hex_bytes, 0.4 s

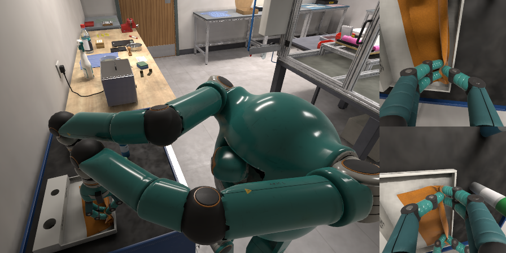R -300 591 509, 21 98 4, 92 -21 34, 0, tips 0 -6 144, 12 6 146, -12 6 146. L -249 589 379, -6 100 2, 94 5 34, 0, tips 0 6 143, 12 -7 145, -12 -7 145. Base. Camera 619, -1 60 80, 100 1 0

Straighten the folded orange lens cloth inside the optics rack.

8007DA8258A483681BFFF8008008008008008008008008007F57AF83E82B7D5802FFF800800800800800800800800800800800800
